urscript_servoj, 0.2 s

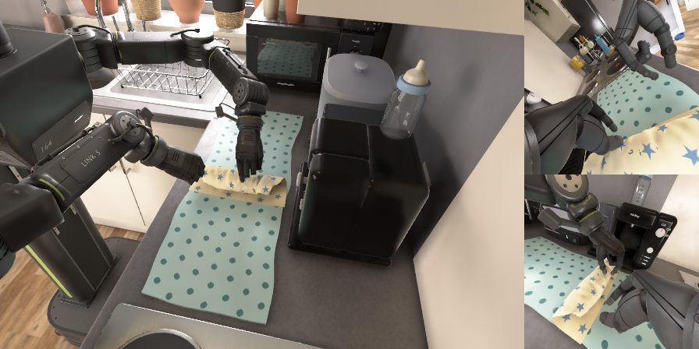R joints 98 40 -100 130 51 -63 110, 451 -7 101, -2 43 -90, 100 2 -1, 6, tips 12 26 105, 13 52 105, 6 36 62, -8 34 55, -18 33 50. L joints 87 34 -90 84 114 -50 -37, 562 32 74, 1 -14 -99, -21 97 -14, 2, tips 13 -28 105, 13 -50 105, 5 -37 62, -8 -34 56, -18 -33 50. Torso joints 715. Camera 709 -511 615, -13 71 -69, 98 21 3
servoj([1.7093, 0.6908, -1.7441, 2.2675, 0.8835, -1.1065, 1.9240]) # right
rq_move(237) # right
set_thumb([0.012, 0.026, 0.105]) # right
set_index([0.013, 0.052, 0.105]) # right
set_middle([0.006, 0.036, 0.062]) # right
set_ring([-0.008, 0.034, 0.055]) # right
set_little([-0.018, 0.033, 0.050]) # right
servoj([1.5134, 0.5935, -1.5728, 1.4700, 1.9874, -0.8660, -0.6530]) # left
rq_move(248) # left
set_thumb([0.013, -0.028, 0.105]) # left
set_index([0.013, -0.050, 0.105]) # left
set_middle([0.005, -0.037, 0.062]) # left
set_ring([-0.008, -0.034, 0.056]) # left
set_little([-0.018, -0.033, 0.050]) # left
set_torso([0.715])

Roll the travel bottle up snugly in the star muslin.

servoj([1.7091, 0.6910, -1.7443, 2.2678, 0.8827, -1.1066, 1.9241]) # right
rq_move(238) # right
set_middle([0.005, 0.036, 0.062]) # right
servoj([1.5155, 0.6370, -1.5581, 1.4887, 2.0020, -0.8923, -0.6743]) # left
rq_move(250) # left
set_thumb([0.013, -0.029, 0.105]) # left
set_middle([0.005, -0.036, 0.062]) # left
set_little([-0.018, -0.033, 0.049]) # left
